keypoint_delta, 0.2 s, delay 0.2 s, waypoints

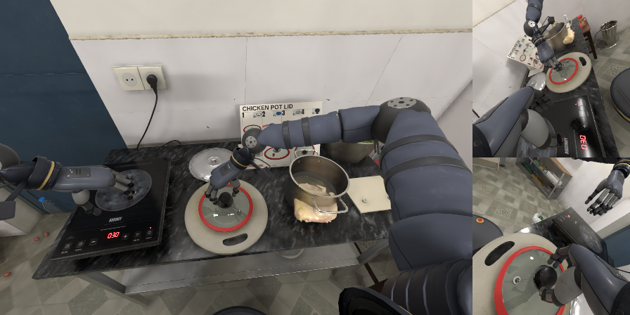R -37 504 346, 1 100 0, -93 1 -38, 48, tips 15 15 124, 23 78 125, 6 78 125, -10 40 66, -21 39 59. L -320 403 256, 0 100 0, -84 1 -55, 60, tips 15 -10 125, 21 -84 125, 4 -84 125, -12 -85 122, -27 -87 109. Base. Head -18 43. Camera 577, 0 68 73, 100 0 0

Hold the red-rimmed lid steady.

R501500500461501542535499458t500500500i500500500m500500500r500500499l500500500 L500499501501501500501501500t500500500m500500500r500500500l500500501 B500500500 E502500
